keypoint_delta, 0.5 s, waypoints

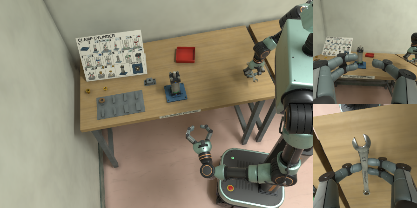R 473 1391 1080, -1 100 3, -100 0 -8, 9, tips 0 -14 129, 12 13 130, -12 12 130. L 93 1236 662, -16 -11 98, 99 0 16, 29, tips 0 24 129, 12 -23 131, -12 -23 131. Base. Camera 2317, -7 84 54, 100 9 0

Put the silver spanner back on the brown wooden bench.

R514503498490499500509499501t500505497i500496498m500494497 L499500500496501499505501500t500501500i500500500m500500500 B500500500
